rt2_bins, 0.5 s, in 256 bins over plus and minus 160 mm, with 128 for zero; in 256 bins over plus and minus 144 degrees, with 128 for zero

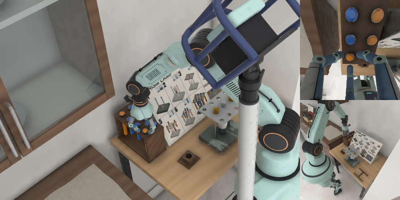R 470 242 950, -1 0 -100, -36 -93 0, 39, tips 0 -27 147, 24 14 147, -24 14 146. Base. Camera -539 819 2231, 61 -38 -70, -59 -80 -9

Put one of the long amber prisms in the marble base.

0 128 127 120 128 128 128 195 128 132 128 125 126 128 131 127 128 128 128 128
